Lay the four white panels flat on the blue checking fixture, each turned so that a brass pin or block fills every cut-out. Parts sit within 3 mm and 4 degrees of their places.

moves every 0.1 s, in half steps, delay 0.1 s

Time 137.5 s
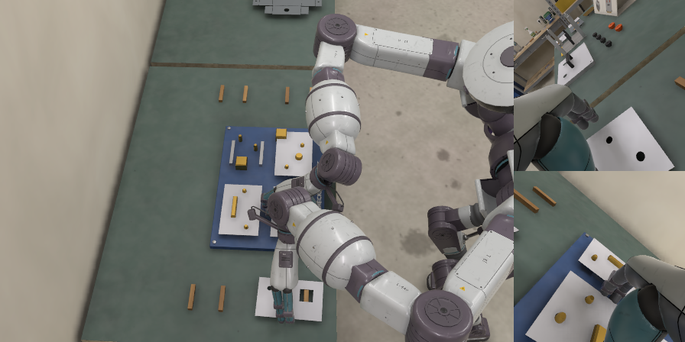C553 R512866483499600510400499508105t521495654i530621655m506622655e546804591 L505863421510599498512501599119t522514652i530370653m506370655e578792366

hold
hold
R500500500
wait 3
R500500500
hold
hold
Ri499491501m501495500
Rt500510501i499493501m501496500
R500502500t500503500i500498500m500499500 L502504499
R500504500t500500501i501500500m499500500 L503508498
R500498500t500500501i500501500m499501500 L506518498
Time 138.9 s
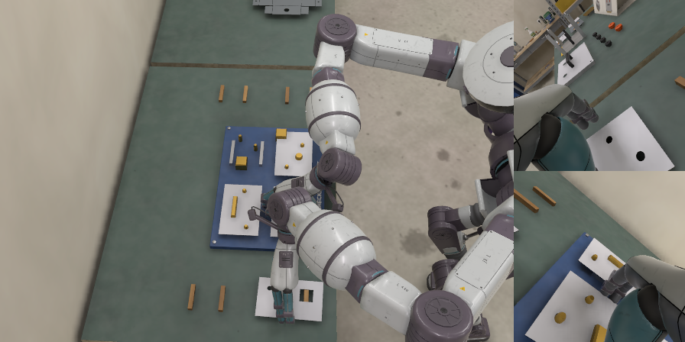C553 R512866483499600510400499508106t521494653i530621655m506622655e546804591 L506863421510599498512501599119t522514652i530370653m506370655e578792366

R500490500t500500501m500501500 L506524498
R501482502i500501501m500501500 L506526498
R502474506500498500500t500498499i500499501m500503500 L504522499
R502458521500496500500t500494498i500505499m500507500 L503516501
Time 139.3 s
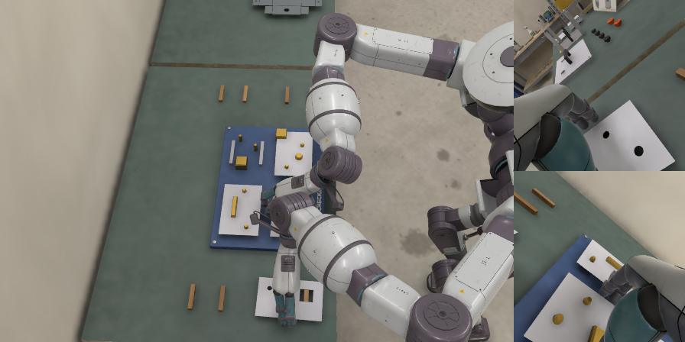C553 R512864484499600510400499508109t521493654i530624655m506623655e546803591 L507868421511599498512501599119t522514652i530370653m506370655e578794365

R499442539498496501500t500493498i500506498e517468544 L500510500498500501500t500499500i500506501m500502500
R500434565497494499500e528464572 Lt500496501i500507501m500505500
R500436588497490499500e540470593 Lt500494501i500507501m500506500
R499444608497490499500e551482615 Lt500491501i500506500
